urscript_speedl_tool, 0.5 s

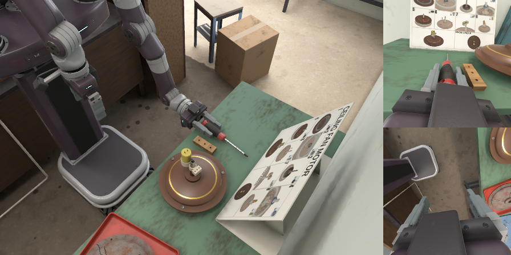R -291 624 549, -1 100 1, 71 1 -70, 94. L 78 844 622, 73 8 -67, -68 10 -73, 37. Base. Camera 865, 0 80 60, 100 0 0

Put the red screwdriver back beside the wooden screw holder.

speedl(in_tool([0.000, 0.000, 0.000, 0.00, 0.00, 0.00]), a=5) # right
rq_move(0) # right
speedl(in_tool([-0.001, 0.001, 0.000, 0.00, 0.00, 0.00]), a=5) # left
rq_move(120) # left
set_base([0.000, 0.000, 0.000])
